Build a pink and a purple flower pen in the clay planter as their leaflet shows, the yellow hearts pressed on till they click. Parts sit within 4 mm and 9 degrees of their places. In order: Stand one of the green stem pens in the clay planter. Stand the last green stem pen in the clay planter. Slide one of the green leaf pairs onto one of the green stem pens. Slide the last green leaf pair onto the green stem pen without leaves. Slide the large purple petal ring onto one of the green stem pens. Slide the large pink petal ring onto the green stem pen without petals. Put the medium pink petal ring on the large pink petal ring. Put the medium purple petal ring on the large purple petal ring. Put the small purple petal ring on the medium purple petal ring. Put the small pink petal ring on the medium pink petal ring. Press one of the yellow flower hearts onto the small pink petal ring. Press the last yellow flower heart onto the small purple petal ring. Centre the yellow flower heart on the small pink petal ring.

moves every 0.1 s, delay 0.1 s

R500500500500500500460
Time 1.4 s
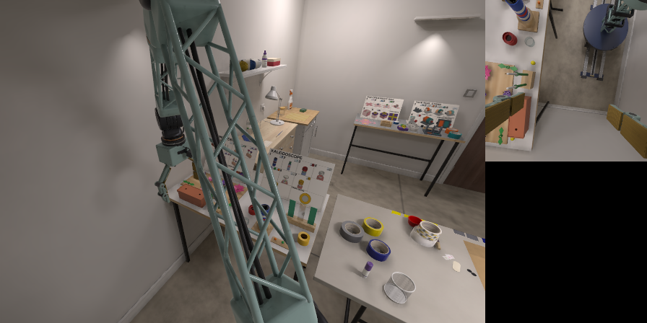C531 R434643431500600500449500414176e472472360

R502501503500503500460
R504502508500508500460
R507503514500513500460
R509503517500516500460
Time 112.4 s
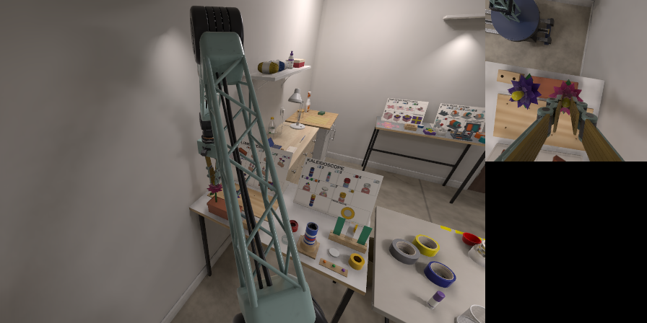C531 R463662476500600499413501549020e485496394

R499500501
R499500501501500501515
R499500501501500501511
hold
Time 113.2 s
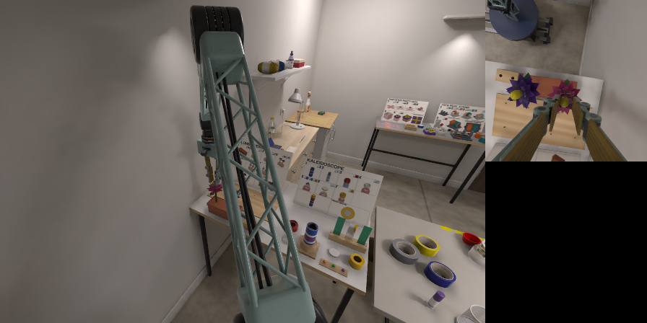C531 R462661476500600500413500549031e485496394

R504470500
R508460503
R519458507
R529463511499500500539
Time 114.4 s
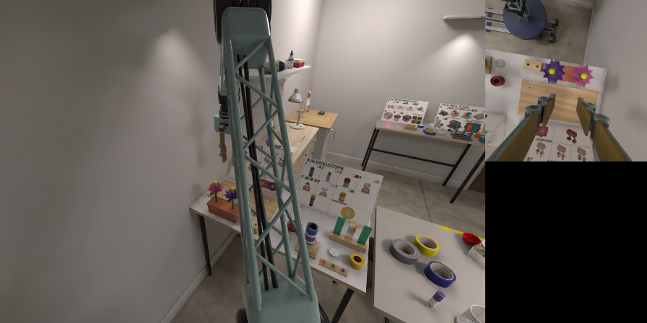C531 R484633484499600500413499549060e500485386

hold
hold
hold
hold
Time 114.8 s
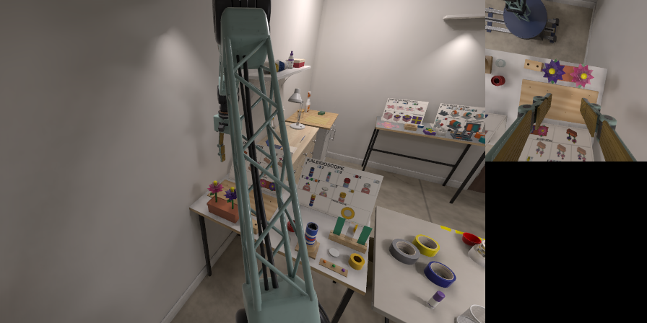C531 R484633484500600500413500549070e500485386

hold
hold
hold
hold
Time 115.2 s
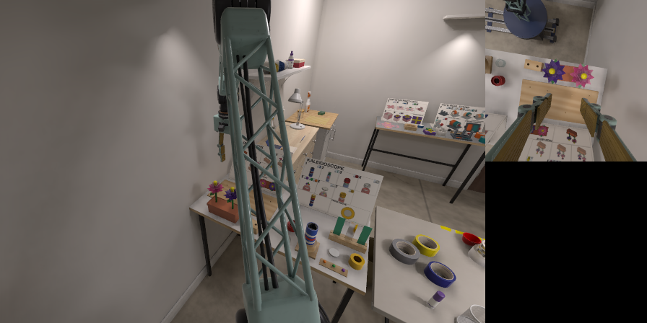C531 R484633484500600500413500549070e500485386

done
